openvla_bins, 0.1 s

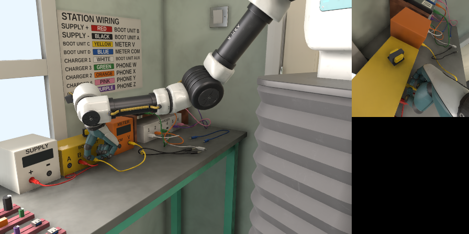R -251 139 906, -33 94 13, 58 9 81, 0, tips 18 35 105, 19 55 108, 7 45 63, -10 43 56, -22 42 51. Base. Camera 361, 0 -97 -23

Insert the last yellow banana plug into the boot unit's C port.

127 128 129 127 130 128 0 128 129 128 128 127 127 128 128 128 128 128 128 128 128 128 128 128 128
